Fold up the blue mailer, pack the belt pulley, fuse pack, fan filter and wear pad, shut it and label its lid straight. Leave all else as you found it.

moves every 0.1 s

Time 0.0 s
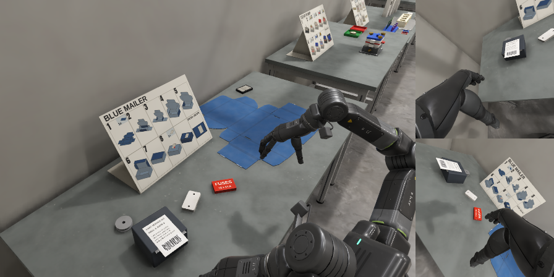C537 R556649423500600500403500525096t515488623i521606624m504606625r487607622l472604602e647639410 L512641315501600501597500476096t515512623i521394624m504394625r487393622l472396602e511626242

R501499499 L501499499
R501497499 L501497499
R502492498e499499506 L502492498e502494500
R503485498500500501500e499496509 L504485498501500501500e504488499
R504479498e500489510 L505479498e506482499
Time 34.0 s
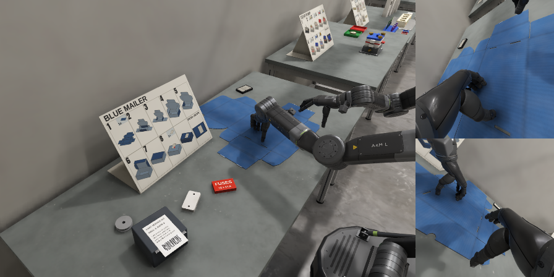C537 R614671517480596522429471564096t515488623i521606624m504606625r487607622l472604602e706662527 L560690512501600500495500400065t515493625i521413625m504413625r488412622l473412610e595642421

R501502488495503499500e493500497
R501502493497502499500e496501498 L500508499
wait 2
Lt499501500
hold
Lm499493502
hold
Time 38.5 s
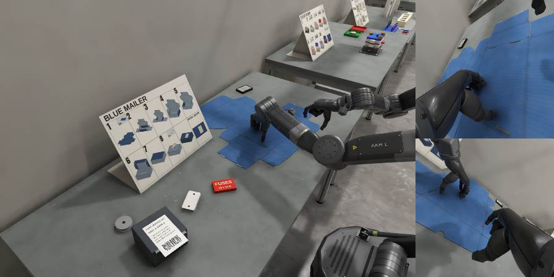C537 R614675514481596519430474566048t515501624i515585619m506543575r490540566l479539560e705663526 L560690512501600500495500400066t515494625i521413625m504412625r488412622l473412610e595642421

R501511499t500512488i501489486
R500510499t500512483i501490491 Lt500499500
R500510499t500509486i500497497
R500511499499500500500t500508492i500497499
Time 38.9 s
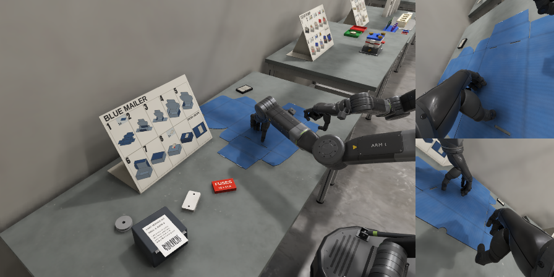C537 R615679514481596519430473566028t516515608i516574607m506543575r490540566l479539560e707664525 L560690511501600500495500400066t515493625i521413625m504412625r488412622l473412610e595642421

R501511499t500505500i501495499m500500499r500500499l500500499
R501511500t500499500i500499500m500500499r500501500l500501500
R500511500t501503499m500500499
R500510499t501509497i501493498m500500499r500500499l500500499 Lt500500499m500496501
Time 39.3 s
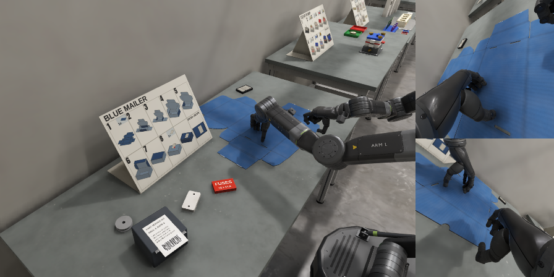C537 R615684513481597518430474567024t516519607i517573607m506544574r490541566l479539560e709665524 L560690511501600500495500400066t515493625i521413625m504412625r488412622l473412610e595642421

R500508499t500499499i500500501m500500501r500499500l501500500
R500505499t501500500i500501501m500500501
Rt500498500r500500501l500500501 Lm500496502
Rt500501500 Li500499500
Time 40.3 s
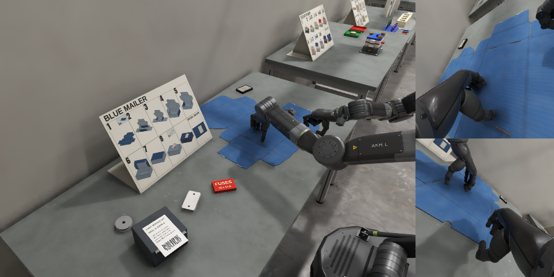C537 R615686513481597518430474567021t516521606i517572608m506544574r490540566l478539560e710666524 L560690512501600501495501400066t515494625i521413625m504413626r488412622l473412610e595642421

R499505501
R499505502499500498500 Lt501498500
R499506502499500498500e499498502
R499506502e499498503
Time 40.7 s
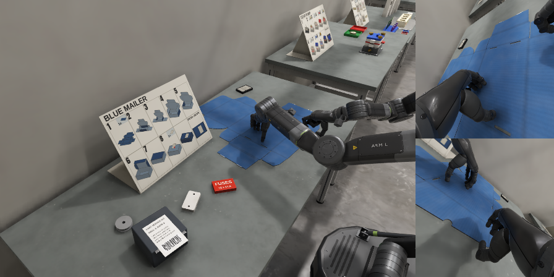C537 R615688514483597516429477567021t516521606i517572608m506544574r490540566l478539560e710666524 L560690512501600501495501400066t515494624i521413625m504413626r488412622l473412610e595642421

R499506501499500499500e500499502
R499504501499500499500
R499503502499500499500 Lm500496501
R500503501
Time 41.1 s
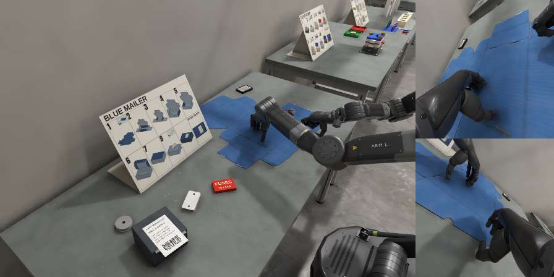C537 R615690514484598515429478567021t516521606i517572608m506544574r490540566l478539560e710666524 L560690512501600501495501400066t515494624i521413625m504413626r488412622l473412610e595642421

R500504501
R500503500 Lm499496501
R500503500
R500502500
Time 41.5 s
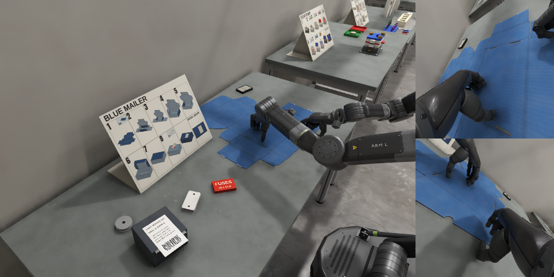C537 R615692514485598515429478567021t516521606i517572608m506544574r490540566l478539560e710666524 L560690512501600500495500400066t515494624i521413625m504412625r488412622l473412610e594642421

R499503500
R499503500
R500503500
R500503500
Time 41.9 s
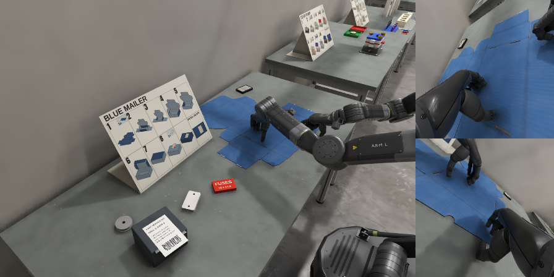C537 R615693514485598515429478567021t516521606i517572608m506544574r490540566l478539560e710666524 L560690512501600500494500400066t515494624i521413625m504412625r488412622l473412610e595642421

R500503501
R500503500
R500502501 Lm499497501
R500500500
hold
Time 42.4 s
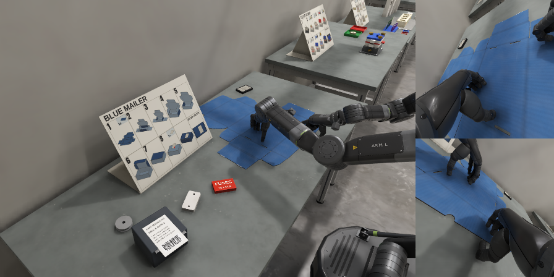C537 R615694514485598515429479567021t516521606i517572608m506544574r490540566l478539560e711666524 L560690512501600500494500400066t515493624i521413625m504412625r488412622l473412610e595642421

Lt501498500
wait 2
Rt500499501
hold
R499500500
R498501499 Lm500497501
R498501499
Rt501499500
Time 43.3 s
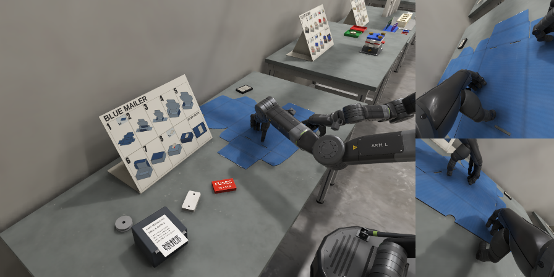C537 R614694514485598515429479567022t516521607i517572608m506544574r490540566l478539560e710667523 L560690511501600500495500400066t515493624i521413625m504412625r488412622l473412610e595642421

R499501500
R498501501 Lm500498501
R497500501
R497500502t502500500
R497501502
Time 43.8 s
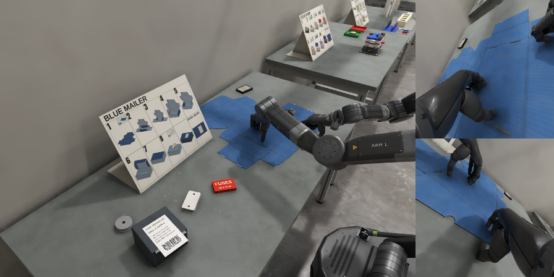C537 R614694515485598515429479567022t516520606i517572608m506544574r490540566l478539560e710666523 L560690512501600500495500400066t515493624i521413625m504412625r488412622l473412610e595642421

R497500502
R497500502
R497500503
R497500503 Lm499499502
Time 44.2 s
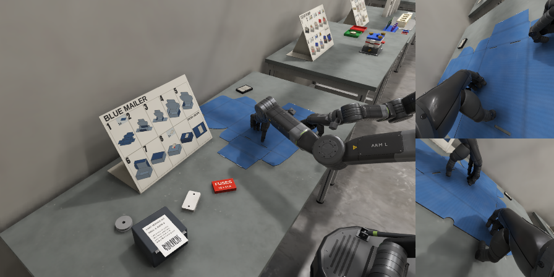C537 R613694515485598515429479567022t518520606i517572608m506544574r490540566l478539560e709666523 L560690512501600500495500400066t515493624i521413625m504412625r488412622l473412610e595642421

R497500503
R497500503t500501500
R497500503
R497500503t499502500
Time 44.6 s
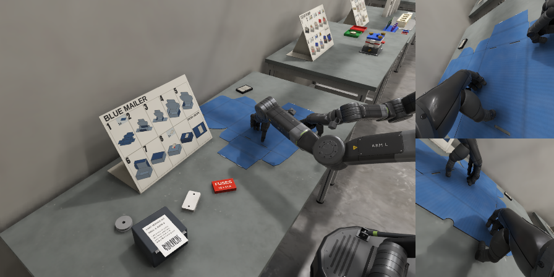C537 R612693516485598515429479567023t517520607i517572608m506544574r490540566l478539560e709666524 L560690512501600501495501400066t515493624i521413625m503412626r488412622l473412610e595642421

R497500503
hold
Rt500503500 Lm501499501
Lt500500501
Rt500503499
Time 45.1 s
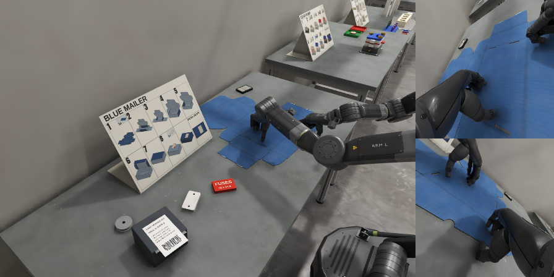C537 R612693516485598515429479567023t516520607i517572608m506544574r490540566l478539560e709666524 L560690512501600501495501400065t516492625i521413625m503412626r488412622l473412610e595642421

Lm501500500
Rt500504499 Lt500501500
hold
Lt499502499
Lm501501501
R498499502t501504499
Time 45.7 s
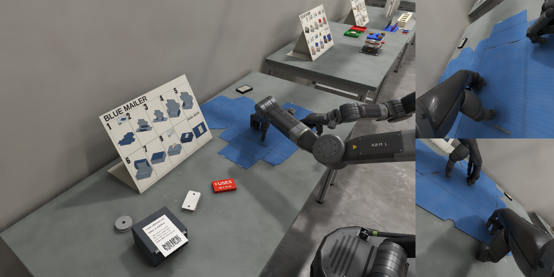C537 R612694516485598515429479567023t516520607i517572608m506544574r490540566l478539560e709666524 L560690512501600500495500400065t515493624i521413625m504412625r488412622l473412610e595642422

R498498502 Lt499502500
R498497502t501505499
R498495502
R498494502
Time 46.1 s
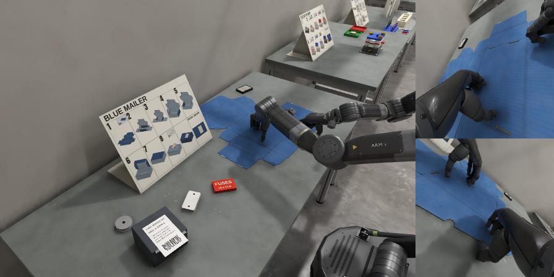C537 R612693517485598515429479567022t516520607i517572608m506544574r490540566l478539560e708666524 L560690512501600500495500400066t515493624i521413625m504413625r488412622l473412610e595642421

R498493501 Lt499502500m501501501
R498492501
R498491502t501505498
R498491502t501502499
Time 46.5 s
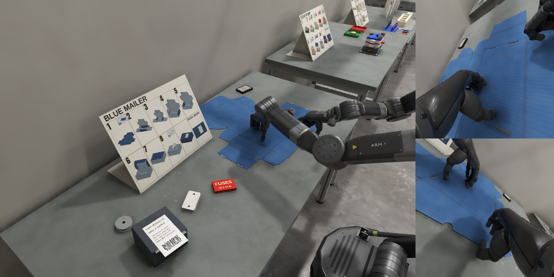C537 R611690517484598515429478567019t517524606i517572608m506544574r490540566l478539560e708665524 L560690512501600500495500400066t515493624i521413625m504413625r488412622l473412610e595642421

R498492501t500498501
R498491501t500497501
R498491501t499497501 Lm501500501
R497491502
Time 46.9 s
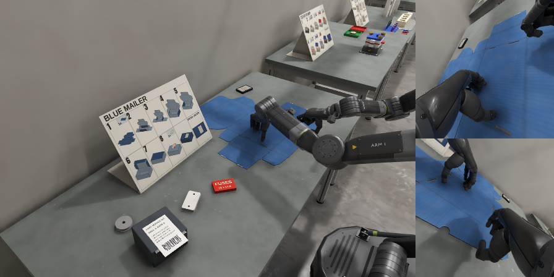C537 R610687518485598515429479567021t517522606i517572608m506544574r490540566l478539560e706664525 L560690512501600500495500400066t515493624i521413625m504413625r488412622l473412610e595642421

R497492502
R497492502
R498493502 Lt498502500
R498495501
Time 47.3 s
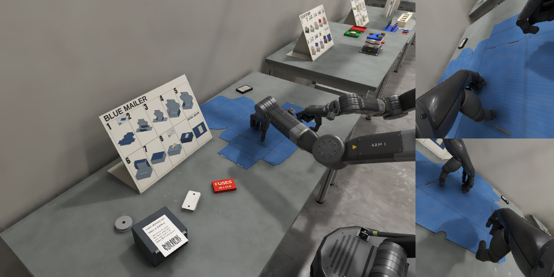C537 R609684519485598515429478567022t516521607i517572608m506544574r490540566l478539560e705663525 L560690512501600500495500400066t515493624i521413625m504413625r488412622l473412610e595642421

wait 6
R500499499
hold
hold
R500499501
R500499505499500499500 L501504496498499499500t497502500
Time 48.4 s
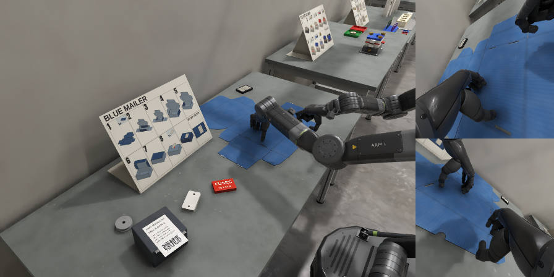C537 R609684519485598515429479567022t516521607i517572608m506544574r490540566l478539560e704663525 L560690512501600500495500400066t515493624i521413625m504413625r488412622l473412610e595642421

R499499511 L499500495497498499500
R498498519498500498500 L497494494497495499500t499501500
R497499524497500497500 L495489493497493500500t502499500
R497498526497500496500 L494488493498491500500m499501500
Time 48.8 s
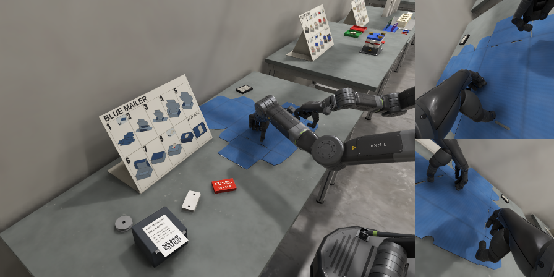C537 R608684526488598512429483568022t516521607i517572608m506544574r490540566l478539560e705661528 L558688510502600497501497400067t513495624i521413625m505413626r488412622l473412610e594642420

R497499525497500497500e499488512 L493491493498491499500
R497498525497499497500e499488512 L490495492498490499500m499500499
R497499526497499497500 L488495492498490499500t500499500
R497498525497500497500 L487496490499490500500
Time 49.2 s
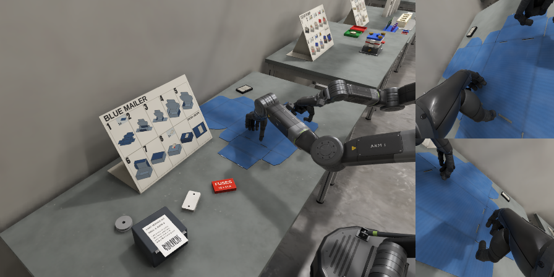C537 R607684536492599508427489568022t516521607i517572608m506544574r490540566l478539560e704657532 L555685507503600495515494401066t515494624i521413625m504413625r488412622l473412610e592641418

R498499524497500497500 L486496489499490500500
R498498523497500497500 L484497489499490500500
R498499523497500497500 L484497490499490499500
R497499523498500497500 L483497490498490499500
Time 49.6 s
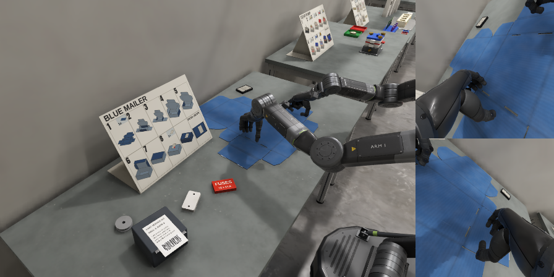C537 R606684546497600503427496568022t516521607i517572608m506544574r490540566l478539560e703653535 L548684503505600494529493404066t515493624i521413625m504413625r488412622l473412610e591640416

R498500522498499496500 L482497489498490500500
R497499522497499497500 L481497488499490500500
R498499522497500497500 L482498487499490500500
R497499522497500497500 L482498488498490499500
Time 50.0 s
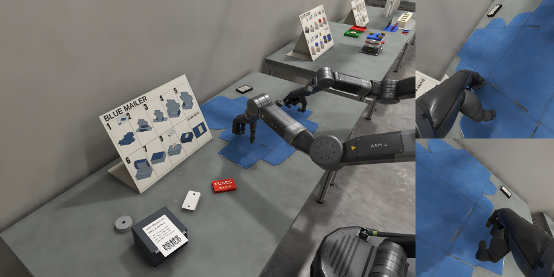C537 R605684555502600499426502568022t516521607i517572608m506544574r490540566l478539560e700650537 L541684499506600493542491409066t515493624i521413625m504413625r488412622l473412610e589638415

R497499522497500497500 L482498488498490500500
R497499522497500497500 L482498489499490500500
R497499521497500497500 L483498488499490500500
R497499520497499497500 L484498488499490499500
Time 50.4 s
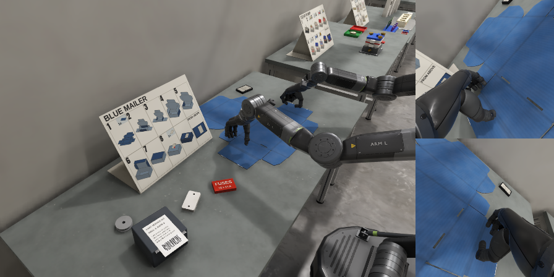C537 R604684564506600494426508567022t516521607i517572608m506544574r490540566l478539560e696646538 L533683495508599492554489416066t515493624i521413625m504413625r488412622l473412610e588636416

R497499520498499497500 L485498488498490499500
R497499520498500497500 L486498488498490500500
R497499520498500497500 L487499489499490500500
R498502519497500497500 L488502489499491500500
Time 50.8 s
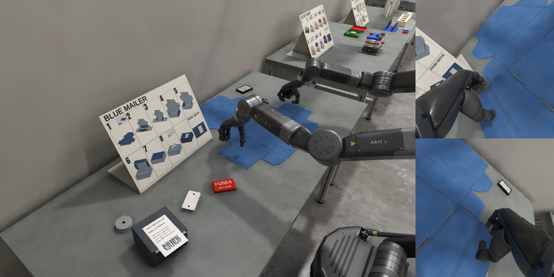C537 R602685572511599491426514566022t516521607i517572608m506544574r490540566l478539560e691641538 L527683490510599491565486425066t515493624i521413625m504413625r488412622l473412610e587634416

R498505518498500497500 L490504489499493499500
R498511518498500498500 L492508490499494500500
R498515516499500498500 L492512490499495500500
R499514514499500499500 L493512491499496500500
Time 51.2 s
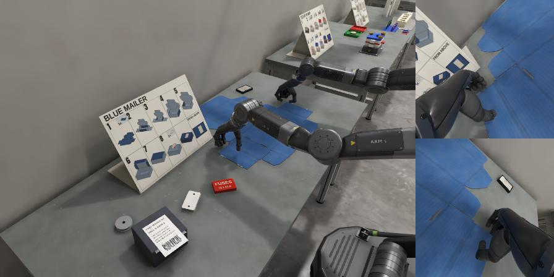C537 R602689579515598487427520565022t516521607i517572608m506544574r490540566l478539560e684637537 L523687486512599491571485432066t515493624i521413625m504413625r488412622l473412610e587633417

R499510509500500499500 L496508493500497499500
R500505504 L498503496500498500500
R501501501
hold
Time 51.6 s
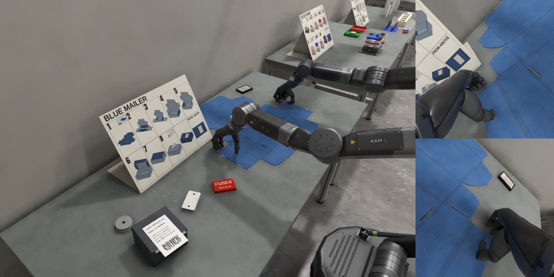C537 R601692582516598487427520565022t516521607i517572608m506544574r490540566l478539560e681635536 L522689485513599491573485434066t515493624i521413625m504413625r488412622l473412610e588633417

Li499500500
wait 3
R501498498 Lm500499501
hold
hold
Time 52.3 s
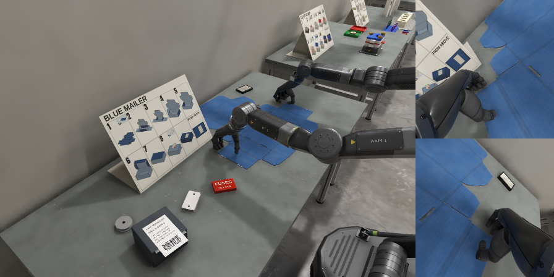C537 R601692582516598487427520565022t516521607i517572608m506544574r490540566l478539560e681635536 L521689485512599491573485434065t515493624i520413625m504414625r488412622l473412610e588633417

hold
Li501500500m500498500
R501501499
R501503499
R501504499
R501503499 L502500498m499498501
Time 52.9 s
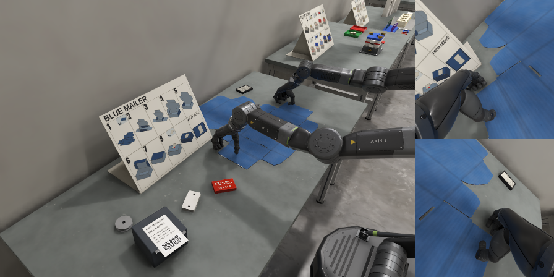C537 R601693582516598487427520565022t516521607i517572608m506544574r490540566l478539560e681636535 L521689485512599491573485434065t515493624i521413625m504413625r488412622l473412610e588633417

hold
R502501498
R503501497 L504501496
R505501495 L506501494
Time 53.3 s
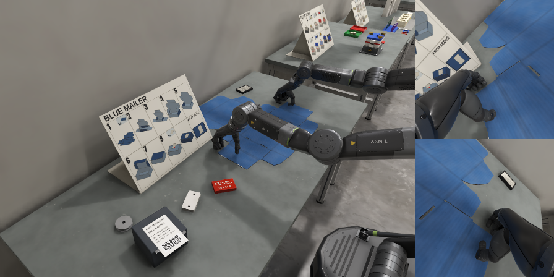C537 R602694581515598487427520565022t516521607i517572608m506544574r490540566l478539560e682636535 L522689485512599491573485434066t515493624i521413625m504411626r488412622l473412610e587633416

R508500494 L509501492
R509500493 L510501491
R509500493 L510500491m500501500
R509499493 L510500492
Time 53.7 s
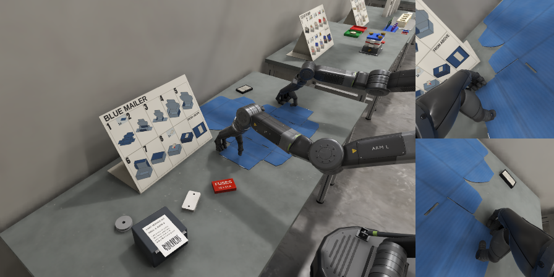C537 R604694579515598487427520566022t516521607i517573608m506544574r490540566l478539560e686640537 L525689482512599491573485434067t515493624i521413625m503411626r488412622l473412610e587638411

R509499493 L510500492m501502499
R509499494 L511500492
R509499494i499500500 L510499491m501502500
R509499493 L510499492i499500500m500502500
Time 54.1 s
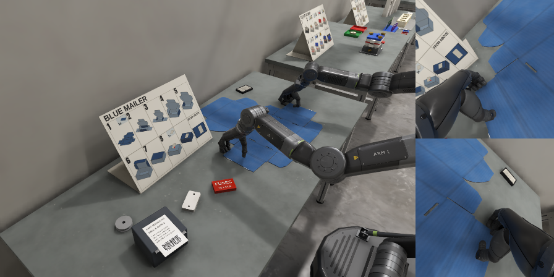C537 R608694577515598487427520566022t516521607i516573608m506544574r490540566l478539560e691642538 L529688479512599491573485434066t515493624i521413625m504412625r488412622l473412610e587641405

R508499493 L509499492
R508499493 L510500492
R508499493 L510499492
R508499494 L509499493
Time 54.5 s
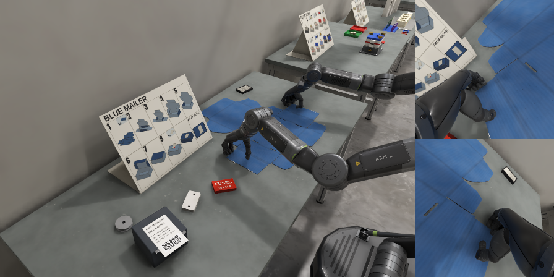C537 R611694574516598487427520566022t516521607i516573608m506544574r490540566l478539560e695644538 L532688476512599491573485434066t515493624i520413625m504413625r488412622l473412610e588643400

R506499495i500500499 L507499495
R504499497 L505499496
R502499498
hold
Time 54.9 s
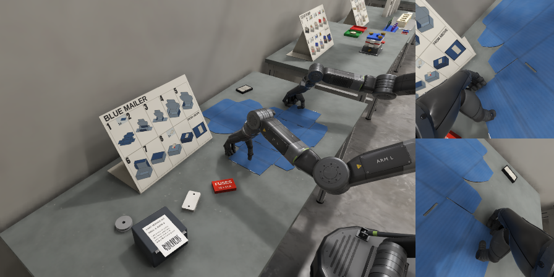C537 R612694573516598487427520566022t516521607i517573607m506544574r490540566l478539560e697645539 L534688475513599491573484434066t515493624i520413625m504413625r488412622l473412610e588644398

Ri500500501 Li501500501m500501501
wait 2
R501500500 L501500500
R501501499i500499500 L501501499
R503502497 L504501498i500500499
R506502495 L507501495
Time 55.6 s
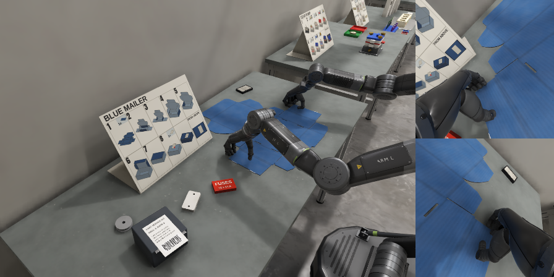C537 R612694573515598487427520565022t516521607i517572607m506544574r490540566l478539560e697646539 L534688475512599491573485434065t515493624i521413626m504413626r488412622l473412610e588645397

R510501493 L510501492
R513500491 L513500489m500500499
R514500490 L514500488
R514500490499499499500 L515499488500499499500
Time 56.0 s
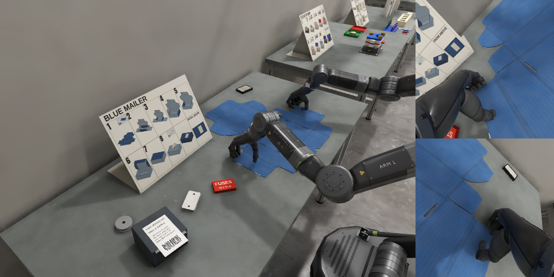C537 R616694569515598487427520565022t516521607i517572607m506544574r490540566l478539560e702648539 L539688471512599491573485434066t515493624i521413625m504413625r488412622l473412610e589647392

R513499490 L514499489
R513499490 L514499489
R513499490 L514499489
R513499490 L514499489m500500501
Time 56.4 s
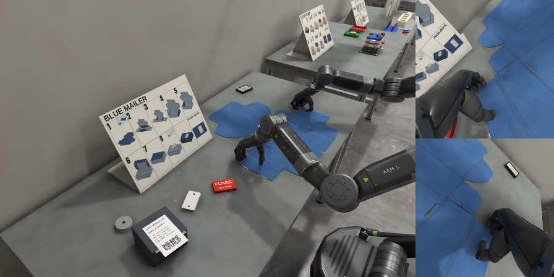C537 R621694566516598487427521565022t516521607i517572608m506544574r490540566l478539560e708650540 L544688467513599491574485434066t515493624i521413625m504413625r488412622l473412610e590649386

R513499490500499500500i500501500 L514499489500499500500
R512498491 L514499488
R512499490 L515500489m500502500
R512499490 L514500489
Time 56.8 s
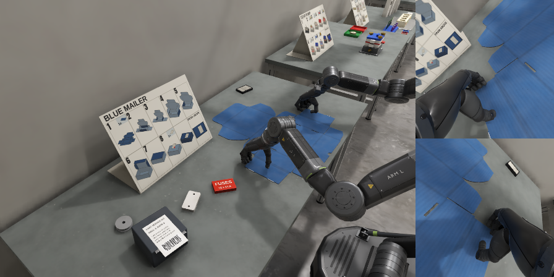C537 R626694562516598487426520564022t516521607i517574608m506544574r490540566l478539560e713651540 L550688462513599492574485435066t515493624i521413625m504412625r488412622l473412610e592651380

R513501490i500499500 L514499489
R513501491 L514499489
R513501490500499500500 L514499489499499500500
R513501490 L515499489
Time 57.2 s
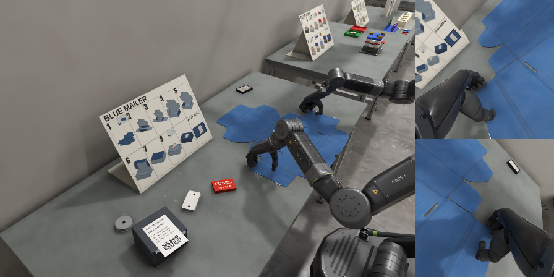C537 R631694558515598488425520564022t516521607i517573607m506544574r490540566l478539560e719652540 L555688458512599491575485436065t515493624i521413625m504413625r488412622l473412610e593652375

R513500490 L514500489
R513499491 L514500489500500499500
R512499490 L514501489500499499500
R512499490499499500500 L515500489
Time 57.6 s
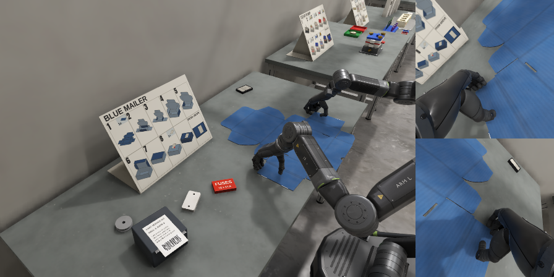C537 R635694554516598488425520563022t516521607i517573608m506544574r490540566l478539560e724653539 L560688454513599491576485436065t515493624i521413625m504413625r488412622l473412610e595652369

R513499490 L515500489
R513499490i500499500 L515499489m500499500
R513499491 L514499489
R512499490 L514499489
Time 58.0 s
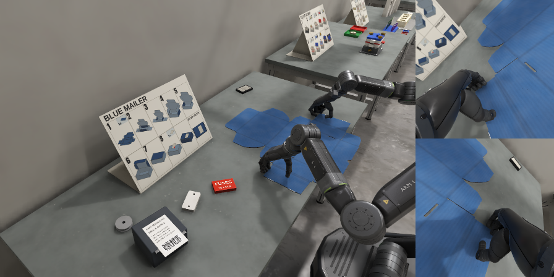C537 R640694551516598487425520563022t516521607i517572608m506544574r490540566l478539560e729653539 L566688449513599491576484436066t515493624i521413625m504412625r488412622l473412610e597652364

R512499491500499499500 L514499489500499500500m500501500
R512500490 L514499489
R513500490 L514499489
R513501490i500501500 L514500489
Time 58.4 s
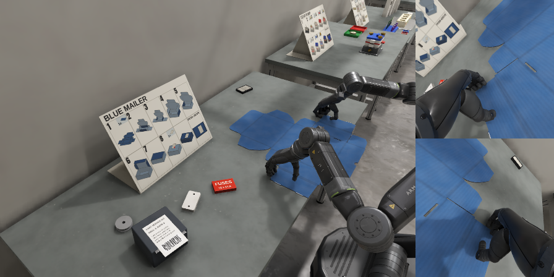C537 R645694547516598487424521562022t516521607i517572608m506544574r490540566l478539560e733653539 L571688445513599492576485437066t515493624i521413625m504412625r488412622l473412610e599652359

R513501491 L514501490
R512500491500499500500 L513501490
R510499492 L511501491500499499500
R507499494 L509500493
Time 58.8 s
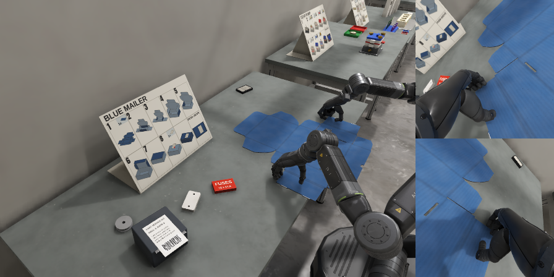C537 R649694544516598488424520562022t516521607i517573608m506544574r490540566l478539560e738653538 L576688441513599492577485438066t515493624i521413625m504412625r488412622l473412610e601651354

Lm500501500
R501499499i500499500 L502500499
hold
hold
R499493501500498501500 L501495501500500501500m500502501
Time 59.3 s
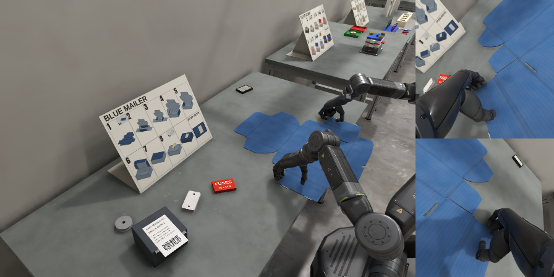C537 R650694543516598488424520561022t516521607i517573608m506544574r490540566l478539560e739653538 L577688441513599492577484438066t515493624i521413625m504412625r488412622l473412610e601651353

R498487503501495502500 L502489503500499501500
R496482506501491503500 L503485506501498502500m500501500
R495483509501489504500 L504487508501497502500m500499500
R495486510501487505500 L507492510501498502500
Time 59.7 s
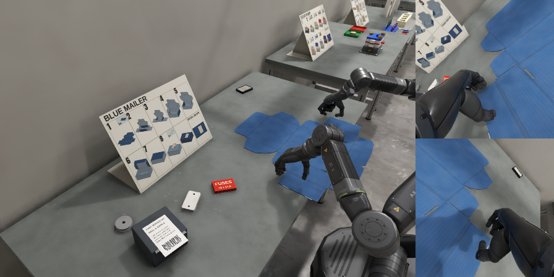C537 R648687546513599491416516552022t516521607i517572608m506544574r490540566l478539560e740650540 L578684443511599493579487440065t515493624i521413625m504414626r488412622l473412610e600651355

R495490510500485505500 L510496511m500499500
R495493510499484505500 L513499511501500502500
R494494511499484505500 L515500512
R494494511500484506500 L518500512
